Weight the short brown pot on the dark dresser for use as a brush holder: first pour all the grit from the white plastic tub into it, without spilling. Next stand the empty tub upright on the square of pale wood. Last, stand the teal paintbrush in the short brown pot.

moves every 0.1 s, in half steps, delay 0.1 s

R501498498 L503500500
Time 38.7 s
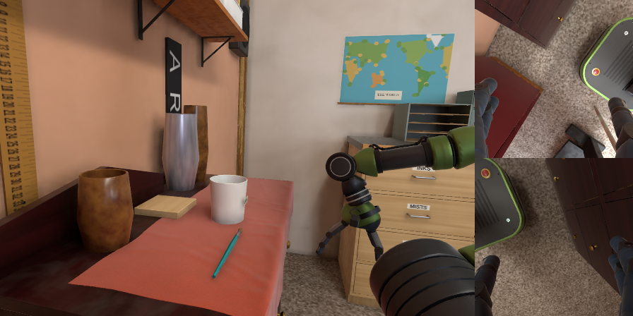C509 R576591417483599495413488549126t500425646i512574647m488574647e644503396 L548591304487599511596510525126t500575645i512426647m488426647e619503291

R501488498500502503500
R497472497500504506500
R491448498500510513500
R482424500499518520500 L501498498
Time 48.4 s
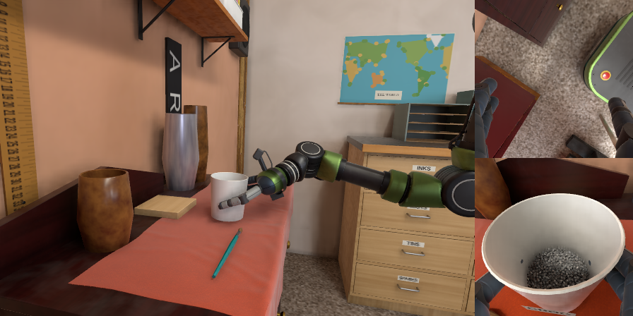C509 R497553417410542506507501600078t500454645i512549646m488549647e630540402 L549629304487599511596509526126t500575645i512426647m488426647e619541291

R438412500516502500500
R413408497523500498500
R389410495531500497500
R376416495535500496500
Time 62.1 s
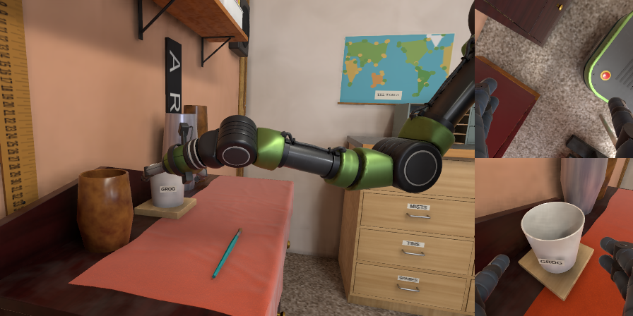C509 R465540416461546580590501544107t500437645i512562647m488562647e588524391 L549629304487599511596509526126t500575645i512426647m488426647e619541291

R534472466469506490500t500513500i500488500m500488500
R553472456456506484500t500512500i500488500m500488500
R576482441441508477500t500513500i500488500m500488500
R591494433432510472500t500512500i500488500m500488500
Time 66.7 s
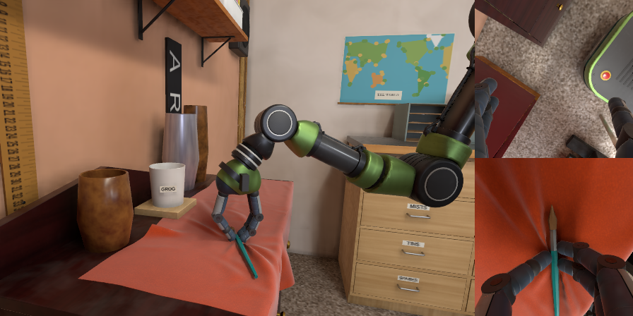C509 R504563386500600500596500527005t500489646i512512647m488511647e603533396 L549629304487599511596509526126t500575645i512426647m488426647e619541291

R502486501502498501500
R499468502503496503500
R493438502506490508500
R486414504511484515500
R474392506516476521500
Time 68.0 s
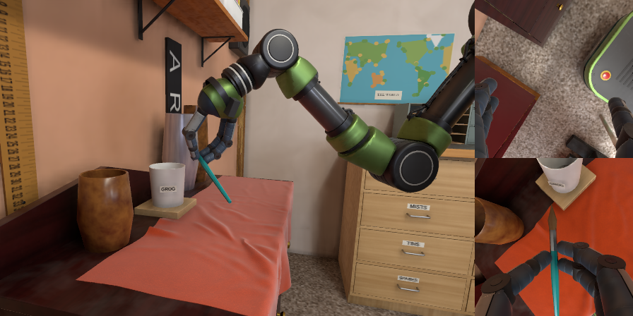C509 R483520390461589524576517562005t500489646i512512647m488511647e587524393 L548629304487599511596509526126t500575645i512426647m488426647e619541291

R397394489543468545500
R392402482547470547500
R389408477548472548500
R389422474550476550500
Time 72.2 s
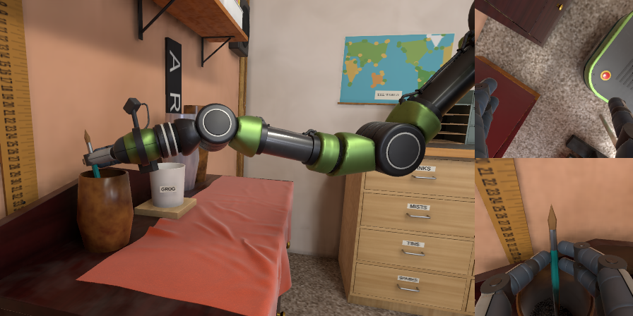C509 R436525382412528539539495592009t500487646i512513647m488512647e577516389 L548629304487599511596509526126t500575645i512426647m488426647e619541291

Rt500487500i500513500m500513500
Rt500480500i500520500m500520500
Rt500482500m500519500
hold
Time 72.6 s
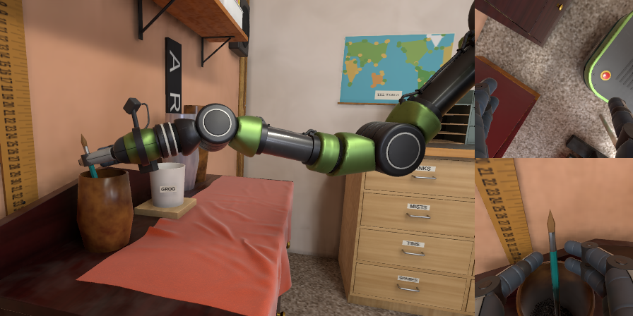C509 R436525382412528539539495592031t500475646i512524647m488523647e577516389 L548629304487599511596509526126t500575645i512426647m488426647e619541291

Ri500505500m500506500
hold
R506496500
R517488496
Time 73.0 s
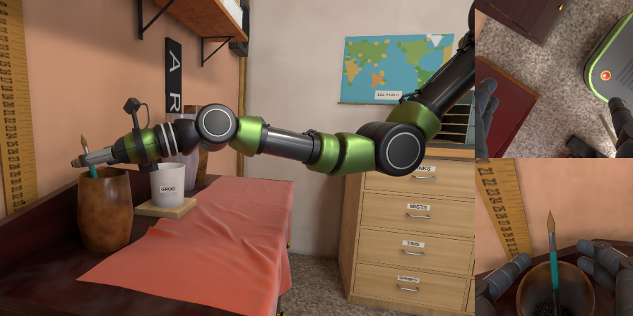C509 R436525382412528539539495592054t500464646i512535647m488535647e577516389 L548629304487599511596509526126t500575645i512426647m488426647e619541291

R533478486
R558466475
R581454466
R601444457
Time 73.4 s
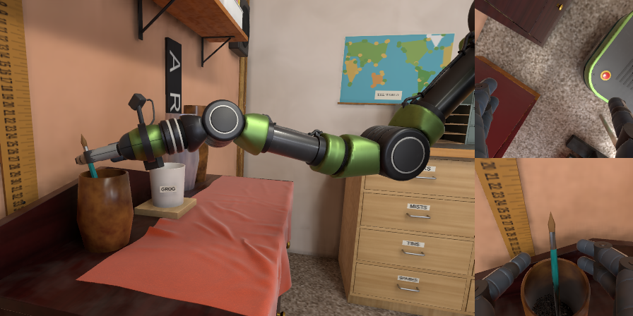C509 R440523380412528539539495592055t500463646i512535647m488535647e580519388 L548629304487599511596509526126t500575645i512426647m488426647e619541291

R612438454
R608440455
R596448461
R573462470
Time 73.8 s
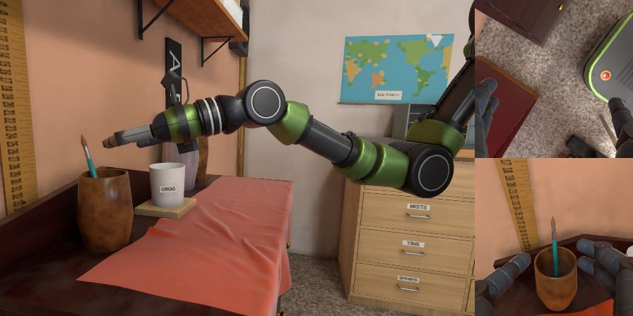C509 R456513373412528539539495592055t500463646i512535647m488535647e592527386 L549629304487599511596509526126t500575645i512426647m488426647e619541291

R551474480
R527484489
R514492496
hold
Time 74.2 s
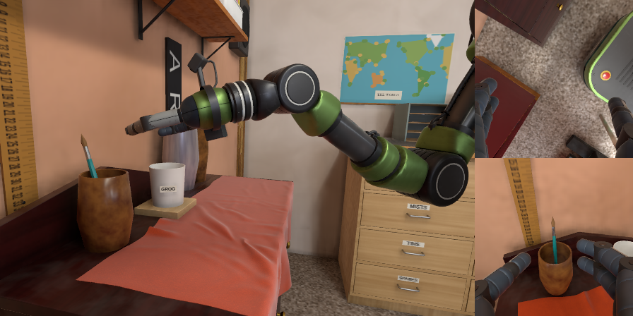C509 R466508369412528539539495592055t500463646i512535647m488535647e597529385 L548629304487599511596509526126t500575645i512426647m488426647e619541291

hold
hold
hold
hold
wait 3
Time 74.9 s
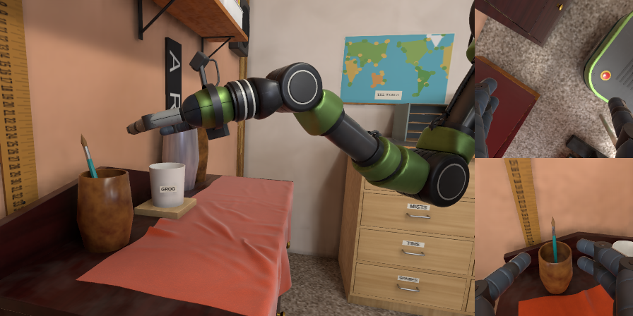C509 R467508368412528539539495592055t500463646i512535647m488535647e597529385 L548629304487599511596509526126t500575645i512426647m488426647e619541291

hold
hold
hold
hold
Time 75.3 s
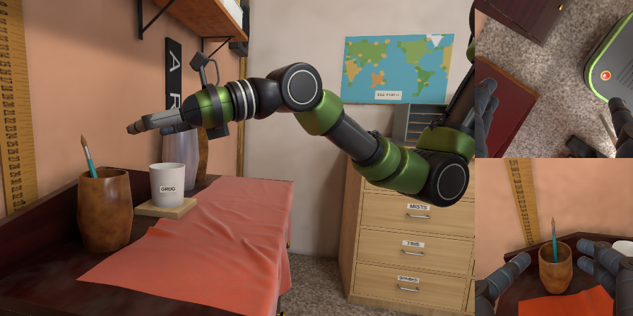C509 R467508368412528539539495592055t500463646i512535647m488535647e597529385 L548629304487599511596509526126t500575645i512426647m488426647e619541291

hold
hold
hold
hold
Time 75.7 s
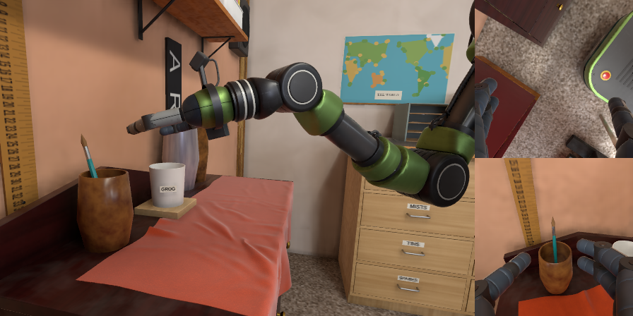C509 R466508368412528539539495592055t500463646i512535647m488535647e597529385 L548629304487599511596509526126t500575645i512426647m488426647e619541291

done
